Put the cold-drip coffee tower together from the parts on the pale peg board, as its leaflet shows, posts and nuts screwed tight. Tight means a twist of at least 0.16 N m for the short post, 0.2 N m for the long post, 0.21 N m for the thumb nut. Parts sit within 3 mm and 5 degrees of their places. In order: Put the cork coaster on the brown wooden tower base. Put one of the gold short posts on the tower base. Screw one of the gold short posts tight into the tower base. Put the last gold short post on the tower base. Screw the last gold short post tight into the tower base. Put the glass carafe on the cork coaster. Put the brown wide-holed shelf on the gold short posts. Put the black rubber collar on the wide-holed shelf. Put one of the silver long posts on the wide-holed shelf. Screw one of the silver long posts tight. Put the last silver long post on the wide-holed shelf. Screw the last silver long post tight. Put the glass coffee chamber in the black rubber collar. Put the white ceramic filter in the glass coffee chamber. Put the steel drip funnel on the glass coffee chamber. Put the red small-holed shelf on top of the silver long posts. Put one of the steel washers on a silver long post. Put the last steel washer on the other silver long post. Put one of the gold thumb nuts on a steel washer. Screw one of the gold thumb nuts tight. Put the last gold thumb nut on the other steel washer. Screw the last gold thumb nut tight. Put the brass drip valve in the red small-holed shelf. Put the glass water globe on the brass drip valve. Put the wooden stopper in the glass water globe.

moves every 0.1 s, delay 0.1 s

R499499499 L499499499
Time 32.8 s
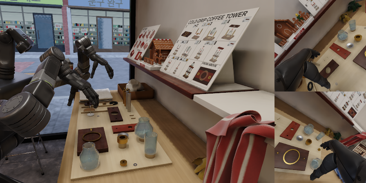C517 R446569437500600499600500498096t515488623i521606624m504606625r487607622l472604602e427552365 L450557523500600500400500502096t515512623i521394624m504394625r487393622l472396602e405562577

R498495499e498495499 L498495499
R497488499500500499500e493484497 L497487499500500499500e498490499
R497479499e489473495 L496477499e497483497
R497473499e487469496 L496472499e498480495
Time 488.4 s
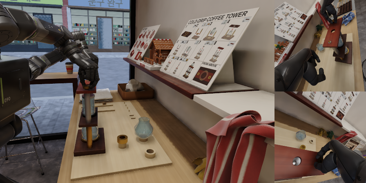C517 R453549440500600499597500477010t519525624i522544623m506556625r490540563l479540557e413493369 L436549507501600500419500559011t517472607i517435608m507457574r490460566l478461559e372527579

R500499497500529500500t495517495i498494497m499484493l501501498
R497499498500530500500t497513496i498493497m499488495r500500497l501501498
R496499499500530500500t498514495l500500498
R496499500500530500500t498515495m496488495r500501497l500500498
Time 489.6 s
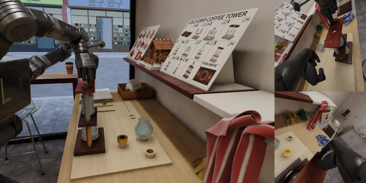C517 R454549439500600499548499412000t517538622i521546624m508551625r490542556l478542551e414490389 L436549507500600500419500559011t517472607i517435608m507457574r490460566l478461559e372527579

R496500502500493501500t500509497i500496498m498494496r500500501l500500501
R495500501500485500500t499495501i503511502m500509499r500497503l501497503
R495500501501474500500t498485502i503522502m499519500r500497507l501498505
R496499499501465500500t499484502i502521501m500519500r500499508l500499504
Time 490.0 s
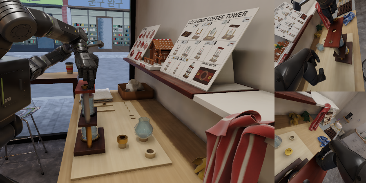C517 R454549440500600499561499421003t516536623i523550625m507558626r490541559l479540553e414490384 L436549507500600500419500559011t517472607i517435608m507457574r490460566l478461559e372527579

R497499498500461500500t498486502i500517500m499515499l500500503e497503465
R499499498500461500500t500494501i500511499m499506500
R500499499500468500500t500498500i500505499m500501500r500500501l500500502
R501499499500477500500t500507499i500493499m500498500r500500501l500500503
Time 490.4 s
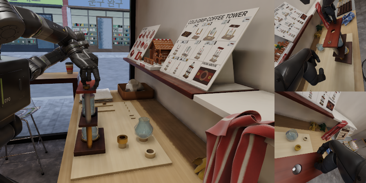C517 R453549439500600499594500465039t516520625i524572626m506575625r490540565l478539557e413492370 L436549507501600500419500559011t517472607i517435608m507457574r490460566l478461559e372527579

R500499499500487500500t499505500i500494500m500495500
Rt498503500i500495500m500495500
R500499498i500494500m500495500
Rt498502499m500495500
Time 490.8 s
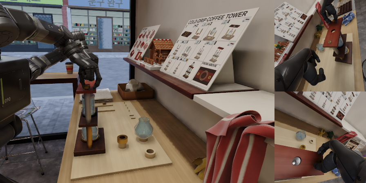C517 R453549440500600499598499481033t517520625i524566626m506569625r490540566l478539560e413494367 L436549507501600500419501559011t517472607i517435608m507457574r490460566l478461559e372527579

Ri500494500m500495500
Ri500494500m500495500
Ri500494500m500495500
Ri500494500m500495500
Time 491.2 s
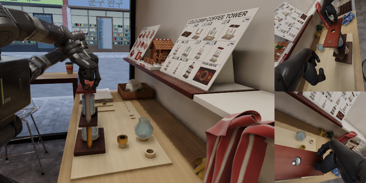C517 R453549440500600499598499481026t517519625i524558626m506563625r490540566l478539560e413494367 L436549507501600500419500559011t517472607i517435608m507457574r490460566l478461559e372527579

Ri499494500m500495500
Rm500495500
Ri500497499m500495500
Rm500495500
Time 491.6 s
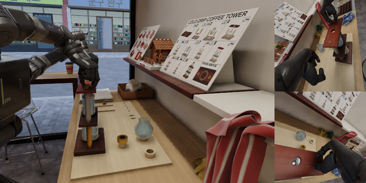C517 R453549440500600499598499481020t517519625i523552626m506557626r490540566l478539560e413494367 L436549507501600500419500559011t517472607i517435608m507457574r490460566l478461559e372527579

Rt498508499i500497499m500498499
Rt499517497i498494498m500495497r500500498l501500498
Rt500526494i497490497m499491495r500500497
R500499498500502500500t500527493i497491496m499489494r500500497l501500497
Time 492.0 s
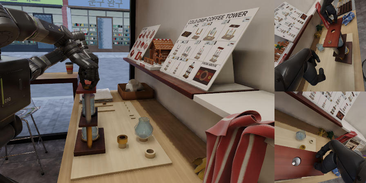C517 R453549440500600499598500481015t517521625i523547624m507556626r490540565l479539559e413494367 L436549507501600500419500559011t517472607i517435608m507457574r490460566l478461559e372527579

R501499498500511500500t500527493m499487494r500500497e499493511
R500500497500522500500t495520494i498493497m499485493r500500497l501500497
R499499497500529500500t496517494i498493497m499488494r500500497
R497499498500531500500m498488495r500500497l500500498
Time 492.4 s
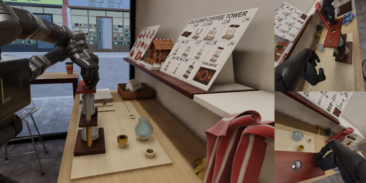C517 R454549440500600499592500461000t521536622i522544624m507553625r490540561l479539555e413491374 L436549507500600500419500559011t517472607i517435608m507457574r490460566l478461559e372527579

R496499498500530500500t497515494m498488495r500500497l500500498
R495499499500530500500t498515495l500500498e499495529
R495499500500530500500m499489495r500501498l500501498
R495499501500529500500t500516494
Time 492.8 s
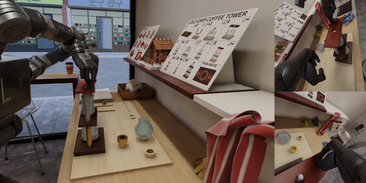C517 R454549439500600500567500425000t518537622i519546624m507551625r490540558l479540553e413489385 L436549507500600500419500559011t517472607i517435608m507457574r490460566l478461559e372527579

R496500501500519501500m499488494r500501499l500501499
R496500501500508501500r499501499l500501499
R495500501l500501499
R495500501500501500500t500516494r499501499l500501499
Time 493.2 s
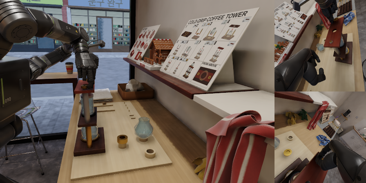C517 R454549439499600500549500413000t518537622i519546624m508550625r490541557l478541551e414490388 L436549507500600500419500559011t517472607i517435608m507457574r490460566l478461559e372527579

Rr500501499
Rr500502499
Rt500514495m497489495
R497499502t499512496i501491496m497490495
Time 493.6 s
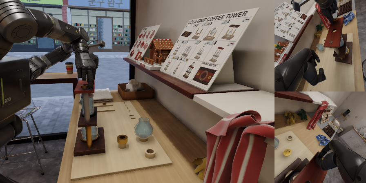C517 R454549439500600499548499412000t518537623i519547624m507551625r490543556l478542551e414490389 L436549507500600500419500559011t517472607i517435608m507457574r490460566l478461559e372527579

R498499502t499510497i501492497m498491496
R499500502t499509497i500493497
R499500502t499509497m501492496
R499499502t499508497i499495498
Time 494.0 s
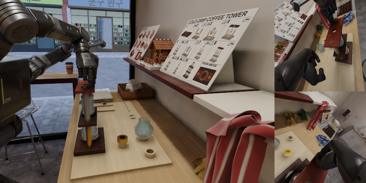C517 R455549439500600499548499412000t517536623i522545624m506551626r490543556l478542551e414490389 L436549507500600500419500559011t517472607i517435608m507457574r490460566l478461559e372527579

R499499502m500492496
R499499501t499508498
R500498501i498496498
R501498501t499507498
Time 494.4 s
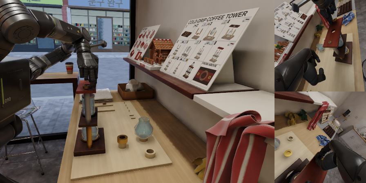C517 R456549440500600499548500412000t517536623i523545624m507550626r490543556l478542551e415491390 L436549507500600500419500559011t517472607i517435608m507457574r490460566l478461559e372527579

R501497501
R500492500i499500500m499497498
R499486499e492490505
R499482498m500500499e486485507
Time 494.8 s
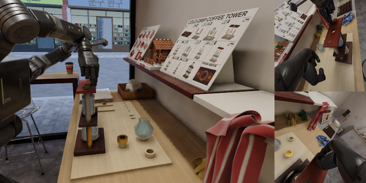C517 R457546440499600499548500412000t516536623i522546624m505545623r490543556l478542551e414489391 L436549507500600500419500559011t517472607i517435608m507457574r490460566l478461559e372527579

R499482499i500499499e488488506
R499488499
hold
hold
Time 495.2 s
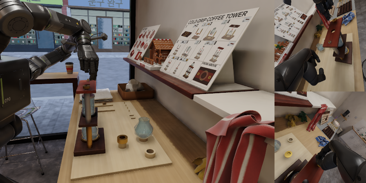C517 R456541440499600499548500412000t516536623i522546624m506546623r490543556l478542551e410486392 L436549507501600500419500559011t517472607i517435608m507457574r490460566l478461559e372527579

hold
hold
R498498499500486500500
R496496499500471500500t500501499i501506501m500506501r500499502l500499501
R494494497500461500500t499490501i502518503m501517503r500499503l500499503e494496465
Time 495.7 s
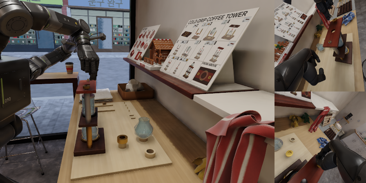C517 R456541440499600499565500424000t516536623i523546624m506547623r490543556l478542551e410486387 L436549507500600500419500559011t517472607i517435608m507457574r490460566l478461559e372527579

R493494497500456500500t499482501i502528501m501527502r500498508l501497506e494500458
R494494497501454500500t499483501i501525499m500522501r500499505l501499505e497506454
R494494498501454500500i500515499m500514500e499513453
R494494497500453500500r500500502l500500502e501519455
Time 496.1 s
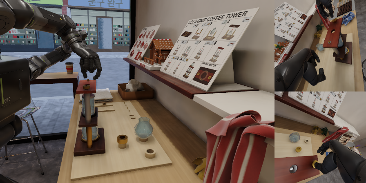C517 R454538439500600499598500480040t515519624i524574625m506574625r490541563l479540557e408488368 L436549507501600500419500559011t517472607i517435608m507457574r490460566l478461559e372527579

R495495497500453500500m500502500e502524457
R495494497501453500500r500500502l500500502e503528460
R494495496501454500500e505530467
R494498496500454500500r500499501l501500501
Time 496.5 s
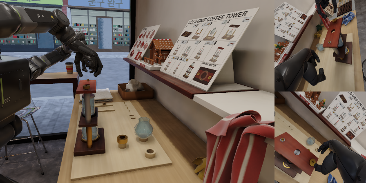C517 R452536439501600499588500547044t515518624i524576626m506576625r490541565l478539559e409499351 L436549507501600500419500559011t517472607i517435608m507457574r490460566l478461559e372527579

R495502497500458500500r500499501
R497511499501472500500
R499517499501486500500
R499514499500495501500
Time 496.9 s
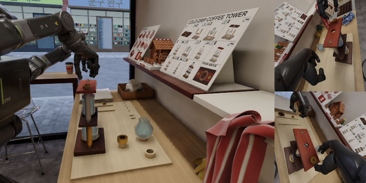C517 R451540438501600500560499580044t515518624i524576626m506576625r490540566l479539559e413510346 L436549507500600500419500559011t517472607i517435608m507457574r490460566l478461559e372527579

R499506499
R499501499500499500500
hold
hold
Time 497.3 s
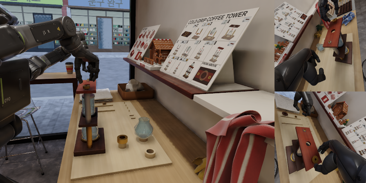C517 R451542438501600500559500581044t515518624i524576626m506576625r490540566l479539559e414511345 L436549507501600500419500559011t517472607i517435608m507457574r490460566l478461559e372527579

R498506498
R497513498e498501497
R498516498e499503497
R498513498t500502500i500496500m500497500
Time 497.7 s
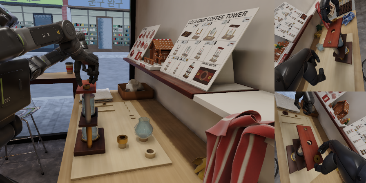C517 R451547438501600500559500581044t515518624i524576626m506576625r490540566l479539559e413512344 L436549507500600500419500559011t517472607i517435608m507457574r490460566l478461559e372527579

R498508499t500505500i500494500m500495500
R499502499i500494500
Rt500504500i500494500m500495500
Rt500503500i500494500m500495500
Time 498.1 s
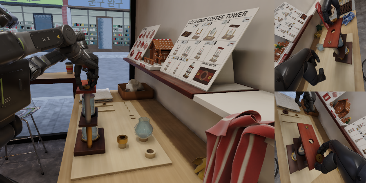C517 R450549438501600500559500581033t515522624i524569626m506571625r490540566l479539559e413513344 L436549507501600500419500559011t517472607i517435608m507457574r490460566l478461559e372527579

Rt500503500i500494500m500495500
Rt500503500i500494499m500495500
Rt500503500i500498499m500495500
Rt500504500m500499500
Rt501510498i498493499m500496498r500500499l500500499
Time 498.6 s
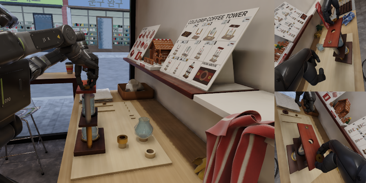C517 R450549438501600500559500581025t515525624i524564625m506566626r490540566l479539559e413513344 L436549507500600500419500559011t517472607i517435608m507457574r490460566l478461559e372527579

Rt502520494i498488497m499491496r500500497l500500497
Rt502521493i498487496m499489495
R499499499500502500500t502522493i498486495m499488495r500500497l501500497
R499499499500511500500m500489496r500500497
R499499499500521500500l501501498
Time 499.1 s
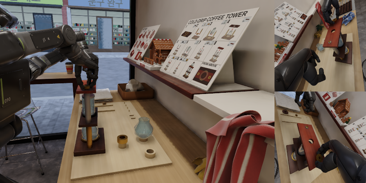C517 R450549438501600500561500579021t515527624i524562625m505564625r490540562l479539556e413512344 L436549507500600500419500559011t517472607i517435608m507457574r490460566l478461559e372527579

R499499499500526500500i497487496r500500497l500500498
R500499498500527499500t506523492m500488495l500500498
R500499498500527499500t508526491i497486495m499486494r500501497l500500498
R500499498500527500500t511529489i497485494m499484493l500501498e497478517
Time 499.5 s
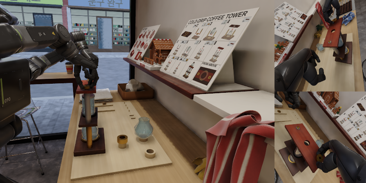C517 R450549438501600500585499552021t508528623i524561625m507565625r490540559l479540553e412505348 L436549507500600500419500559011t517472607i517435608m507457574r490460566l478461559e372527579

R501499497500528500500t514531488m499482492
R501499497500526500500t516531489r500501499l500501499
R501499497500517500500t518531489l500501499
hold
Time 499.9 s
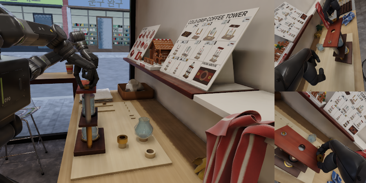C517 R450549439501600500598499519019t512528624i525558624m508566626r490541557l478541552e411498355 L436549507500600500419500559011t517472607i517435608m507457574r490460566l478461559e372527579

R501499494t506531488i496487496m498478491r499501499
Rt494521491i497488496m498481493
Ri498488496
Rt493515493i498487495m498484494
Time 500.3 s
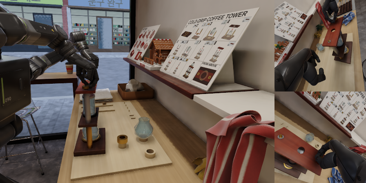C517 R451549439501600500599499516000t526545619i522554624m507559624r490542556l478541551e411498355 L436549507500600500419500559011t517472607i517435608m507457574r490460566l478461559e372527579

Rt493517492i498486495m499484493r500501500
hold
R497500497499500501500t493518491i497486494m499484492
Rt493516493i496487494m499485493
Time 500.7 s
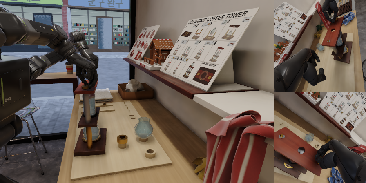C517 R451549438501600500599499515000t526545620i525553625m506558625r490543556l478541551e411498356 L436549507500600500419500559011t517472607i517435608m507457574r490460566l478461559e372527579

R498500498t492511496i496489496m499488495
R498500500t492508498i497490497m500490496
R499500500t491506498i497491497
R499500501t492505499i498491497m500491497
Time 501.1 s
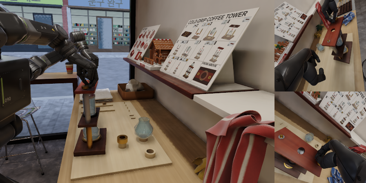C517 R452549439501600500599499515000t525544621i524553626m506557625r490543556l478541551e412497357 L436549507500600500419500559011t517472607i517435608m507457574r490460566l478461559e372527579

R498501502
R498500502t493504499i499492497
R498500502
R498500502
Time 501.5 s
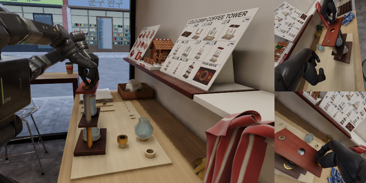C517 R453549440501600499599499515000t523543622i524553626m506556626r490543556l478541551e412497358 L436549507500600500419500559011t517472607i517435608m507457574r490460566l478461559e372527579

R498499503t494505498
R498499503t494505498
R498498503
R499496502i498493498
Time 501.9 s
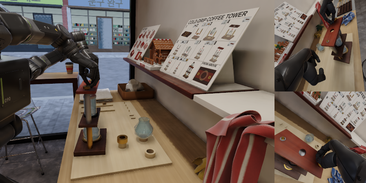C517 R453549441501600499599499515000t518543622i524552625m506554625r490543556l478541551e413497359 L436549507500600500419500559011t517472607i517435608m507457574r490460566l478461559e372527579

R499490501
R499484501
R498482501m500498499
R498485500e495493503
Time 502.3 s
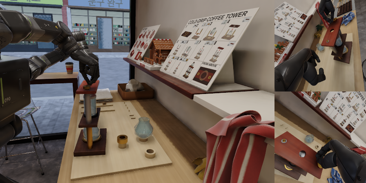C517 R453544442501600499599500515000t517542622i524551626m506550623r490543556l478541551e412496360 L436549507500600500419500559011t517472607i517435608m507457574r490460566l478461559e372527579

R499492499
R500497499
hold
hold
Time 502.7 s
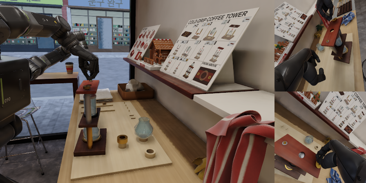C517 R453541442500600499599500515000t516542622i524551626m506550623r490543556l478541551e411495361 L436549507501600500419500559011t517472607i517435608m507457574r490460566l478461559e372527579

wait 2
Li500499500
Lt501504506i499494508m499500507
Lt501516515i500481516m498492528
Lt501529517i504468515m499465546
Lt498533510i504470507m500441541
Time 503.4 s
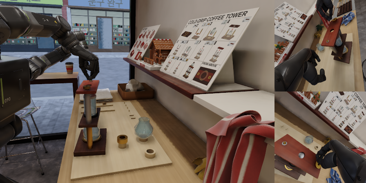C517 R453541442500600499599500515000t516542622i524551626m506550623r490543556l478541551e411495361 L436549507500600500419500559030t518482618i517420622m506454594r490460566l478461559e372527579

R499499499 Lt498524502i506484501m501454522
Lt497512498i504493499m502473503
Lm501488499
hold
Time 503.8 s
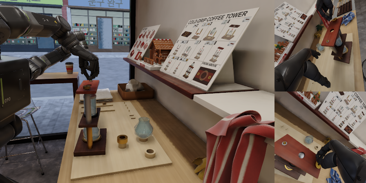C517 R453541442500600499599500515000t516542622i524551626m506550623r490543556l478541551e411495361 L436549507500600500419500559096t516512623i523396625m506399626r490460566l478461559e372527579

R498499496t500511496i498491496m500495498l500500501 L499501502500499500500t500495501i500504500m500504499
R493499486t502524488i496484492m499489494r500499501 L500508512500496500500t500489501i500509500m500511499
R487498474t503525488l501500501 L501517524500492500500t500488501i500510500m500512500
R480498463t503525487i496484492m499490494 L502525537500488500500t500487500i500507499m500512500
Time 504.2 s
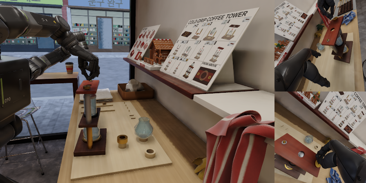C517 R451541439500600499599500515000t515544622i521551625m506548622r490542557l478541552e409495355 L436552511500600500417501555085t515504624i523404627m506403625r490460566l478461559e368532581

R475498455t504525486i499482491m499490494e476507459 L502529545500486500500t500488500i500508499m500513500
R473498452t504526486i498481491e471510455 L502532549501485499500t500487500i500511500m500512500
R474500452t504525486m500490494e469514456 L502534551501484499500t500489500i500512500m500506500
R478506457t504526485m499490494e473518462 L502535551501484500500t500496500i500505500m500505500
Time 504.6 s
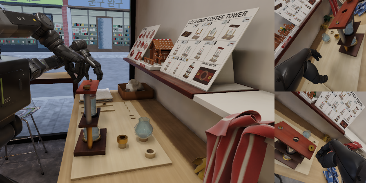C517 R441541420501600500599499515000t516547621i524551625m506545621r490542557l479541552e397500336 L437565530501600500407501537056t515489624i523416625m506418625r490460566l478461559e355547583

R484513467t504527484i494481490e479518471 L502534551501484500500t500497500i500505500m500504500
R492517481t504527484m499491494r500501499 L503534551501484500500t500497500m500503500
R498517491t504528483i494480490m499490494 L504536552500484500500t500501500i501500500m500501500e477520495
R501510498t504529482m499490493l500500499 L505534551500484500500t500497500i500502500m500502500e483515495
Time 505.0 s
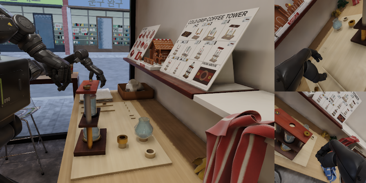C517 R435546409501600500599499515000t516548621i525550625m506544621r490543557l479541552e392506328 L438580552501600500401501514046t515484624i523422625m506422625r490460566l478461559e344557581

Rt504530481i493480489m499489493 L504534552501484500500t500499500i500501500m500501500e487513495
R500500499t505530480i493478488 L503533551501484500500t500499500i500501500m501500500
L502534550501484500500t500501500m500499500
Rt505527482i493480490r500500499 L503534550501484499500e495504498
